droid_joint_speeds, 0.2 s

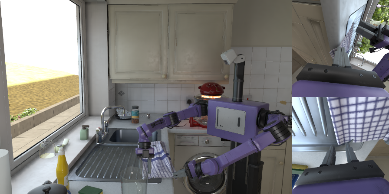R joints 79 14 110 39 -73 -94 -7, 707 -145 48, 16 22 -96, -84 54 -1, 34. L joints 97 26 50 90 -114 16 -70, 578 -43 26, 36 -84 -41, 16 -37 91, 2. Torso joints 778. Camera 1502 753 634, -66 -74 -15, -75 66 0

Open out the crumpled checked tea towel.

[-0.06, -0.08, -0.06, -0.17, -0.03, 0.19, -0.14, 0.64, 0.00, 0.00, 0.01, 0.00, 0.01, -0.01, -0.01, 1.00, 0.000]
